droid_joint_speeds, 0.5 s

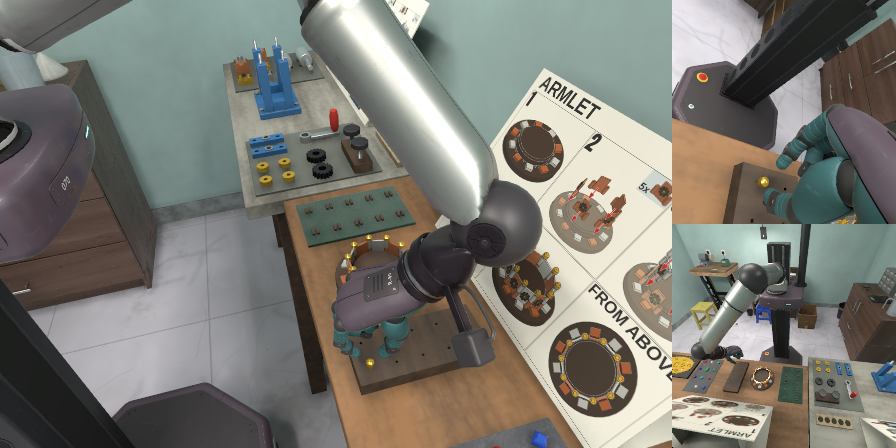R joints 2 76 -38 74 -143 -82 -32, 443 -180 56, 3 11 -99, -95 31 1, 10, tips 15 29 125, 15 65 125, 7 43 74, -10 40 66, -21 39 59. Torso joints 808. Base. Camera 357 -486 525, 15 75 -64, 97 -24 -7

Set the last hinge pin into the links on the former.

[0.01, 0.06, 0.01, -0.04, 0.02, 0.04, 0.02, 0.89, 0.000, 0.000, 0.000, 0.000, 0.000, 0.000, 0.000, 0.000, 0.000, 0.000, 0.000, 0.000, 0.000, 0.000, 0.000, 0.000, 0.000, 0.000, 0.000]
